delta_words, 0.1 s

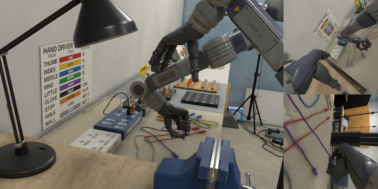R 175 444 995, 33 74 -59, 87 1 50, 1, tips 17 35 106, 18 58 108, 6 43 64, -10 41 57, -22 41 51. L 104 162 782, -5 100 -2, 70 2 -72, 96, tips 15 12 123, 21 -106 124, 4 -106 125, -13 -107 122, -28 -104 102. Base. Camera 500, 2 28 96, 100 -6 0

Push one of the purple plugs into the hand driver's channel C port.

R left 4 up 40 away 2 tipaway 6 ccw 13 tipleft 4 close 1t501507496i501493497m500501499r500500500l500501499 L right 0 tipaway 0 B500500500
